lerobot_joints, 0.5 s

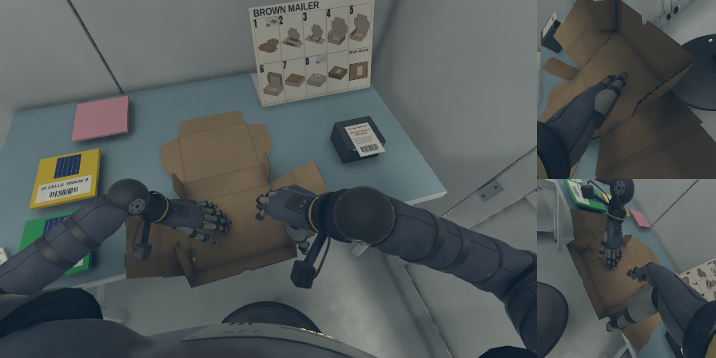R joints 35 31 -66 139 33 -83 28, 308 1 973, 0 0 -100, 53 85 0, 96, tips 20 -10 124, 21 105 124, 4 108 125, -13 108 121, -29 105 101. L joints -8 47 -20 119 52 -69 -37, 327 243 815, -6 23 -97, -35 90 24, 30, tips 56 -104 74, 26 -143 97, 5 -154 102, -18 -145 98, -39 -123 85. Torso joints 778. Base. Head 7 58. Camera 115 7 1475, 52 6 -85, 12 -99 0
{"right_j1.pos": 35.0, "right_j2.pos": 30.7, "right_j3.pos": -65.8, "right_j4.pos": 139.2, "right_j5.pos": 32.6, "right_j6.pos": -83.4, "right_j7.pos": 27.7, "right_grip.pos": 100, "right_thumb_x.pos": 19.5, "right_thumb_y.pos": -10.2, "right_thumb_z.pos": 123.8, "right_index_x.pos": 21.3, "right_index_y.pos": 105.0, "right_index_z.pos": 124.5, "right_middle_x.pos": 4.1, "right_middle_y.pos": 107.5, "right_middle_z.pos": 125.4, "right_ring_x.pos": -12.6, "right_ring_y.pos": 107.8, "right_ring_z.pos": 121.1, "right_little_x.pos": -29.2, "right_little_y.pos": 105.3, "right_little_z.pos": 101.4, "left_j1.pos": -8.4, "left_j2.pos": 47.5, "left_j3.pos": -20.5, "left_j4.pos": 119.1, "left_j5.pos": 52.0, "left_j6.pos": -69.4, "left_j7.pos": -37.2, "left_grip.pos": 31, "left_thumb_x.pos": 56.0, "left_thumb_y.pos": -103.6, "left_thumb_z.pos": 74.2, "left_index_x.pos": 26.4, "left_index_y.pos": -143.0, "left_index_z.pos": 96.8, "left_middle_x.pos": 4.5, "left_middle_y.pos": -153.5, "left_middle_z.pos": 101.8, "left_ring_x.pos": -17.9, "left_ring_y.pos": -144.5, "left_ring_z.pos": 97.9, "left_little_x.pos": -39.5, "left_little_y.pos": -122.7, "left_little_z.pos": 85.1, "t1.pos": 777.9, "forward.pos": 0.0, "left.pos": 0.0, "turn_left.pos": 0.0, "pan.pos": 6.8, "tilt.pos": 58.4}

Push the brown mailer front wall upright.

{"right_j1.pos": 26.5, "right_j2.pos": 25.7, "right_j3.pos": -73.1, "right_j4.pos": 134.1, "right_j5.pos": 13.9, "right_j6.pos": -82.8, "right_j7.pos": 35.6, "right_grip.pos": 100, "right_thumb_x.pos": 15.3, "right_thumb_y.pos": -12.4, "right_thumb_z.pos": 122.8, "right_index_x.pos": 21.1, "right_index_y.pos": 106.8, "right_index_z.pos": 124.0, "right_middle_x.pos": 4.0, "right_middle_y.pos": 107.2, "right_middle_z.pos": 125.6, "right_ring_x.pos": -12.6, "right_ring_y.pos": 106.8, "right_ring_z.pos": 121.3, "right_little_x.pos": -28.3, "right_little_y.pos": 105.5, "right_little_z.pos": 101.7, "left_j1.pos": -5.7, "left_j2.pos": 46.1, "left_j3.pos": -23.6, "left_j4.pos": 117.5, "left_j5.pos": 48.3, "left_j6.pos": -74.2, "left_j7.pos": -34.9, "left_grip.pos": 15, "left_thumb_x.pos": 56.4, "left_thumb_y.pos": -103.5, "left_thumb_z.pos": 74.6, "left_index_x.pos": 27.2, "left_index_y.pos": -143.1, "left_index_z.pos": 97.7, "left_middle_x.pos": 3.7, "left_middle_y.pos": -130.1, "left_middle_z.pos": 121.2, "left_ring_x.pos": -17.9, "left_ring_y.pos": -144.5, "left_ring_z.pos": 97.9, "left_little_x.pos": -39.8, "left_little_y.pos": -122.5, "left_little_z.pos": 84.4, "t1.pos": 777.1, "forward.pos": 0.1, "left.pos": 0.0, "turn_left.pos": 0.0, "pan.pos": 6.8, "tilt.pos": 58.4}
